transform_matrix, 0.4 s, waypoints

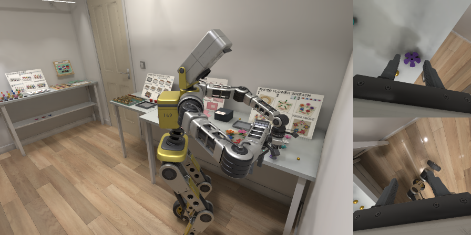R 351 -225 92, 0 0 -100, -71 -70 0, 66. L 511 -19 29, 0 0 -100, -32 -95 0, 52. Base. Camera 96 -962 672, -12 91 -40, 99 12 -4
right matrix: 0.699 -0.715 -0.003 0.351 -0.715 -0.699 0.000 -0.225 -0.002 0.002 -1.000 0.092; gripper: 0.066
left matrix: 0.946 -0.325 0.002 0.511 -0.325 -0.946 0.002 -0.019 0.001 -0.003 -1.000 0.029; gripper: 0.052
base: 0.000 0.000 0.000

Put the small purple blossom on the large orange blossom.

left matrix: 0.947 -0.323 0.000 0.511 -0.323 -0.947 0.002 -0.018 -0.001 -0.001 -1.000 0.018
